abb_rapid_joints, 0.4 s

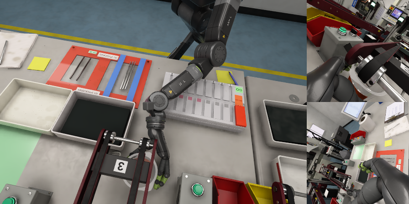R joints 110 19 -61 119 -120 87 -10, 391 98 490, 33 92 -19, 83 -38 -41, 96, tips 15 -12 123, 21 106 124, 4 106 125, -13 107 122, -28 104 102. L joints 48 31 -23 44 -29 -48 151, 684 597 52, 88 24 -41, 27 -96 0, 96, tips 15 12 123, 21 -106 124, 4 -107 125, -12 -106 122, -28 -103 103. Torso joints 311. Camera 757 706 641, -35 -43 -83, -82 56 5
T_ROB_R: MoveAbsJ [110.2,18.8,-60.5,118.6,-119.6,86.8,-10.2], vmax, fine, tool0;
T_ROB_R: g_MoveTo 96.0;
T_ROB_R: Set_thumb [15.0,-12.1,123.0];
T_ROB_R: Set_index [21.1,105.7,124.2];
T_ROB_R: Set_middle [4.0,106.3,125.3];
T_ROB_R: Set_ring [-12.5,106.7,121.6];
T_ROB_R: Set_little [-28.1,104.4,102.2];
T_ROB_L: MoveAbsJ [48.5,31.5,-22.5,43.6,-29.4,-47.9,150.9], vmax, fine, tool0;
T_ROB_L: g_MoveTo 96.0;
T_ROB_L: Set_thumb [15.1,12.0,122.7];
T_ROB_L: Set_index [20.6,-105.7,124.1];
T_ROB_L: Set_middle [3.9,-106.6,125.2];
T_ROB_L: Set_ring [-12.2,-106.5,121.8];
T_ROB_L: Set_little [-27.7,-102.9,103.0];
Set_torso [311.4];

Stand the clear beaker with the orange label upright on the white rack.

T_ROB_R: Set_thumb [14.9,-12.0,123.1];
T_ROB_R: Set_ring [-12.6,106.7,121.6];
T_ROB_L: MoveAbsJ [49.3,31.1,-22.8,41.9,-30.4,-47.0,152.0], vmax, fine, tool0;
T_ROB_L: g_MoveTo 72.2;
T_ROB_L: Set_thumb [15.2,-6.1,124.3];
T_ROB_L: Set_index [20.6,-89.2,124.8];
T_ROB_L: Set_middle [4.0,-93.4,125.2];
T_ROB_L: Set_ring [-12.1,-94.3,121.8];
T_ROB_L: Set_little [-27.6,-91.8,108.7];
